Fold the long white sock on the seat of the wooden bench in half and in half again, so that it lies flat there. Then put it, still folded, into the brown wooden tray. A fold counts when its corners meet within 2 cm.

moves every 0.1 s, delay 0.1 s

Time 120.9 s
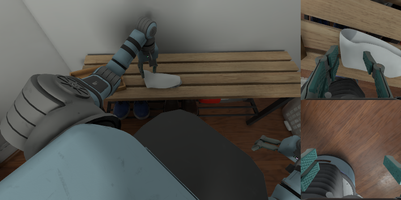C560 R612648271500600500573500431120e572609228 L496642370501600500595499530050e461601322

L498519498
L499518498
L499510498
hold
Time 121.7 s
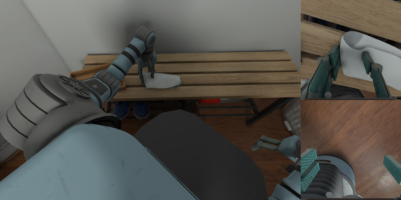C559 R612648271500600500572500431120e572609228 L495650370500600500595500531036e460603319

hold
L499500499500499500490
L499500499500499500490
L499500499500500500495
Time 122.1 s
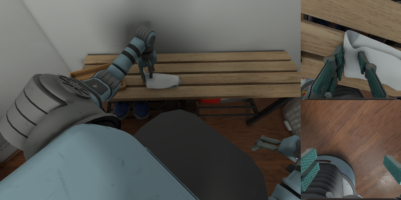C559 R612648271500600500573500431120e572609228 L495649370500600500595500531026e460603319

hold
hold
hold
L499501498500500500490
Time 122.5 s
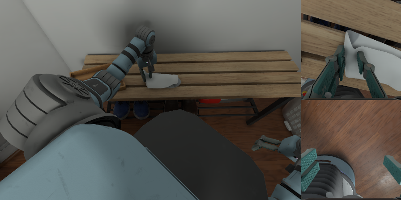C559 R612648271500600500573500431120e572609228 L495649370500600500595500531024e460603320

L499501498500500500490
L499500499500500500495
hold
hold
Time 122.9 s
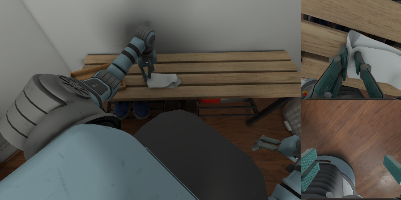C559 R612648271500600500572500431120e572609228 L495649370500600500595500531014e460603320

L499501498501500500493
L499502498501500500493
L499502499500500500495
L499502499500500500495
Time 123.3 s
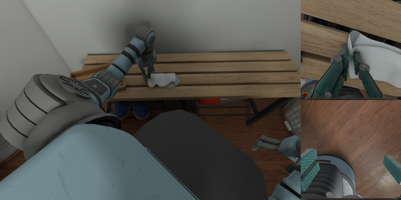C559 R612648271500600500572500431120e572609228 L495649370500600500595500531010e460603319

L499501499500499500495
hold
L499502499500500500500
hold
hold
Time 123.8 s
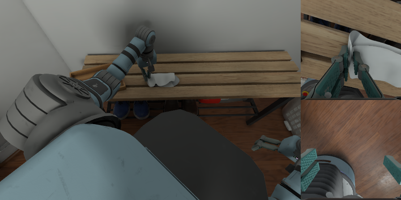C559 R612648271500600500573500431120e572609228 L495649370500600500595500531009e460603320

L500490498500501498500
L500479498501502497500
L503476499501502497500
L507477499502502496500
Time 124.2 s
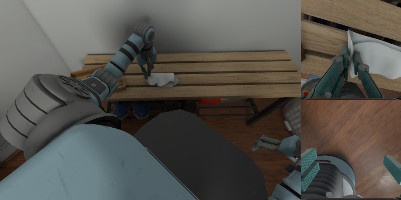C560 R612648271500600500573500431120e572609228 L495643369502600501595498530008e459602320

L511479498504503496500
L515481498505504495500
L517481497505504495500
L516483497505503495500
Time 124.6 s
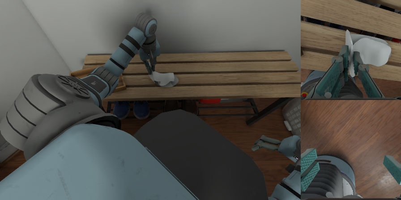C559 R612648271500600500572500431120e572609228 L501634369508599507596491525008e459601322

L510489498
L503497499501501498500
hold
L499500499
